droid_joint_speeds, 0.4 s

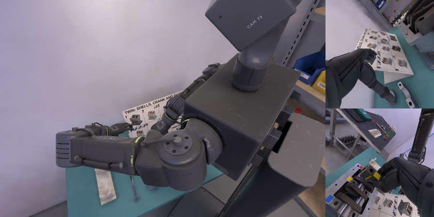R joints 48 31 -88 129 31 -62 29, 303 51 297, 1 3 -100, 36 93 3, 14, tips 13 27 104, 18 53 105, 4 53 105, -10 53 102, -23 52 91. L joints 78 28 -129 64 -7 39 60, 520 112 202, 7 -18 -98, 12 98 -17, 81, tips 13 25 94, 18 -103 95, 3 -104 96, -11 -104 93, -24 -100 76. Torso joints 942. Base. Camera -23 361 976, 48 -50 -72, -75 -66 -4

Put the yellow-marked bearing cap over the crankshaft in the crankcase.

[-0.10, 0.00, -0.05, -0.14, -0.10, 0.14, -0.05, 0.99, 0.000, 0.000, 0.000, 0.000, 0.000, 0.000, 0.000, 0.000, 0.000, 0.000, 0.000, 0.000, 0.000, 0.000, 0.000, 0.02, 0.00, 0.00, -0.01, -0.35, -0.21, -0.08, 0.00, 0.000, 0.000, 0.000, 0.000, 0.000, 0.000, 0.000, 0.000, 0.000, 0.000, 0.000, 0.000, 0.000, 0.000, 0.000, -0.002, 0.000, 0.000, 0.000]
